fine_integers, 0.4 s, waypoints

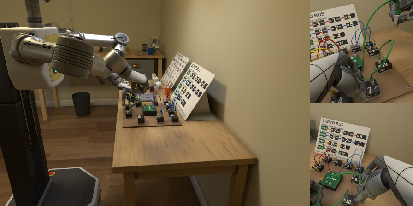R 541 -119 949, 1 41 -91, 100 -5 -2, 0, tips 18 41 122, 20 64 124, 7 48 68, -11 47 60. L 491 9 826, 0 -39 -92, -100 -6 2, 0, tips 18 -40 122, 20 -62 123, 7 -49 68, -11 -46 60. Base. Camera 488 -1171 1285, 12 93 -35, 99 -12 1
54069,-11868,94914,-20437,-19320,-4180,0,1808,4093,12212,1951,6376,12354,728,4849,6786,-1087,4676,6035,49054,918,82567,20605,-19394,3938,0,1792,-3971,12173,1957,-6246,12314,728,-4861,6795,-1117,-4645,5988,0,0,0

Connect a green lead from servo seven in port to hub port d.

54078,-11729,94926,-20438,-19321,-4179,0,2055,6784,10728,2398,3873,10786,730,4806,6755,-1086,4684,6038,49151,1068,82590,20608,-19395,3939,0,2191,-6567,10876,2381,-3831,10804,728,-4812,6840,-1115,-4633,6017,11,-8,0
